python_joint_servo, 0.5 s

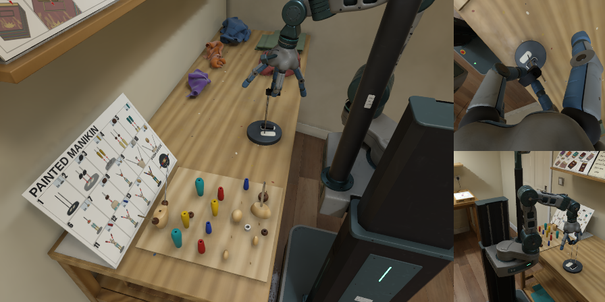R joints -41 -35 -11 127 -6 57 70, 233 395 219, -3 13 -99, 98 20 0, 19, tips 0 -20 158, 103 0 153, 0 19 157, -102 0 154. Torso joints 593. Base. Camera -670 307 758, 70 20 -68, 28 -96 0
arm.servo_j([-0.714, -0.612, -0.194, 2.212, -0.105, 1.003, 1.213])
arm.gripper.move(0.019)
arm.move_thumb(0.000, -0.020, 0.158)
arm.move_index(0.103, 0.000, 0.153)
arm.move_middle(0.000, 0.019, 0.157)
arm.move_ring(-0.102, 0.000, 0.154)
torso.move(0.593)
base.move(0.000, 0.000, 0.000)

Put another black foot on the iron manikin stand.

arm.servo_j([-0.717, -0.614, -0.168, 2.244, -0.095, 0.945, 1.206])
arm.gripper.move(0.005)
arm.move_thumb(0.000, -0.015, 0.155)
arm.move_middle(0.000, 0.011, 0.154)
